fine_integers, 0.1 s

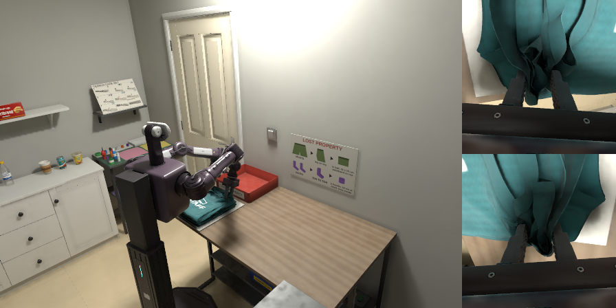R 512 -87 88, -35 8 -93, 91 -22 -36, 31. L 557 95 89, -34 8 -94, -91 22 35, 30. Base. Camera -857 -1114 1100, 75 54 -39, 56 -83 -7
51172,-8688,8838,-22267,-17610,3229,3122,55694,9487,8927,17895,-22733,-4068,3036,0,0,0

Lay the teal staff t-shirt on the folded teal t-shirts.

51882,-8803,8972,-22466,-17776,2968,3122,56442,9276,9073,18037,-22919,-3765,3054,-11,10,3
